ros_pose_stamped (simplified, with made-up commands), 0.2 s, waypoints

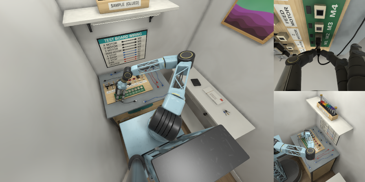R 547 185 79, -4 52 -86, -100 1 5, 10, tips 0 -20 176, 30 106 171, 0 13 178, -30 93 177. Base. Camera 4 177 903, 50 -20 -84, -37 -93 0
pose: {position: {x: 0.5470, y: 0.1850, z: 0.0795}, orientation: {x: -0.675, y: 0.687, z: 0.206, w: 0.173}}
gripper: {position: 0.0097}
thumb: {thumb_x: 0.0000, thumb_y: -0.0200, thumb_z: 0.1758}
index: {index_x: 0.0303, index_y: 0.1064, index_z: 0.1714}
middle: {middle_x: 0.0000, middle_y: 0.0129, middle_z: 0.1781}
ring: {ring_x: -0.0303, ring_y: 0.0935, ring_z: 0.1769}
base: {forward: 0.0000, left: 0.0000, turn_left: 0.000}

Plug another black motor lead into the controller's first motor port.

pose: {position: {x: 0.5485, y: 0.1855, z: 0.0762}, orientation: {x: -0.673, y: 0.688, z: 0.209, w: 0.172}}
gripper: {position: 0.0000}
thumb: {thumb_x: 0.0000, thumb_y: -0.0118, thumb_z: 0.1736}
index: {index_x: 0.0303, index_y: 0.1084, index_z: 0.1701}
middle: {middle_x: 0.0000, middle_y: 0.0012, middle_z: 0.1735}
ring: {ring_x: -0.0303, ring_y: 0.0934, ring_z: 0.1769}
